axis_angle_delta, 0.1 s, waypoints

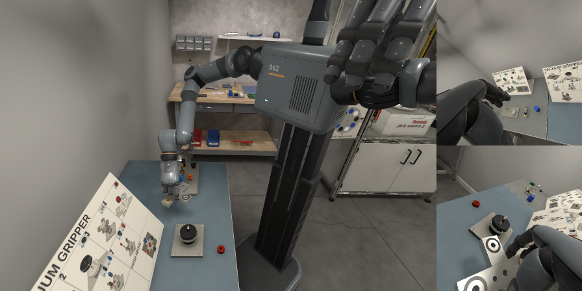R 440 -225 101, 0 0 -100, 57 82 0, 33, tips 16 9 124, 26 73 125, 6 45 63, -14 43 56. L 435 256 659, 0 0 -100, -100 0 0, 96, tips 17 13 122, 29 -106 123, 6 -107 125, -18 -107 121. Base. Camera 743 333 700, -59 -62 -51, -74 67 4

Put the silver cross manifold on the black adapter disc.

right position: 0.8 3.5 0.6; rotation: 0.06 0.07 1.00 6.6; gripper: 1.9; thumb: 0.2 2.0 -0.2; index: -0.1 -2.0 -0.5; middle: 0.0 0.0 0.0; ring: 0.0 -0.1 0.1
left position: 0.0 0.1 0.0; rotation: -0.90 0.39 -0.21 0.1
base: 0.0 0.0 0.0
